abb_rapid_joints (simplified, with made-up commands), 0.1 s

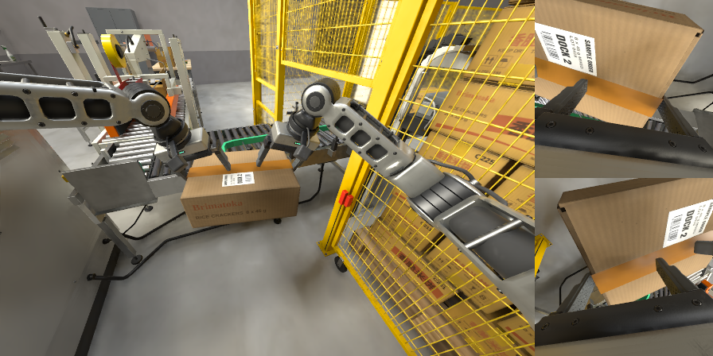R joints 67 29 -48 93 67 -94 48, 536 -98 182, 29 33 -90, -9 94 31, 97. L joints 114 32 -117 92 105 -54 53, 537 97 176, 29 -27 -92, 8 96 -26, 110. Torso joints 332. Base. Head -8 38. Camera 125 -12 458, 78 -11 -61, -14 -99 0
T_ROB_R: MoveAbsJ [66.8,28.6,-47.8,93.1,67.3,-93.9,48.1], v10, fine, tool0;
T_ROB_R: g_MoveTo 96.8;
T_ROB_L: MoveAbsJ [114.4,32.3,-116.5,92.4,105.2,-54.2,53.1], v10, fine, tool0;
T_ROB_L: g_MoveTo 110.0;
Set_torso [332.4];
Set_base [0.0,0.0,0.0];
Set_head [-8.0,37.9];

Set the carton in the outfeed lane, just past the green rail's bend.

T_ROB_R: MoveAbsJ [66.5,28.2,-47.4,93.4,67.9,-92.9,48.0], v60, fine, tool0;
T_ROB_R: g_MoveTo 94.4;
T_ROB_L: MoveAbsJ [114.2,32.4,-115.8,92.8,105.5,-53.2,52.8], v60, fine, tool0;
Set_base [0.4,0.0,0.0];
